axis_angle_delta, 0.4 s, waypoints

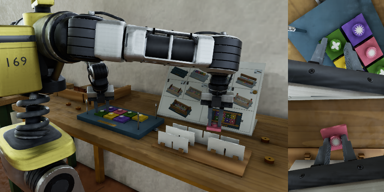R 516 -305 895, 0 0 -100, 42 -91 0, 24. L 308 143 885, 23 32 -92, 83 -56 1, 36. Base. Camera -217 -667 1233, 67 68 -29, 71 -70 0

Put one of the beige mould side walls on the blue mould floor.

right position: -4.0 9.2 1.3; rotation: -0.01 0.05 -1.00 4.3; gripper: 1.4
left position: 0.0 2.8 6.0; rotation: -0.11 0.04 0.99 12.4
base: 0.0 0.0 0.0
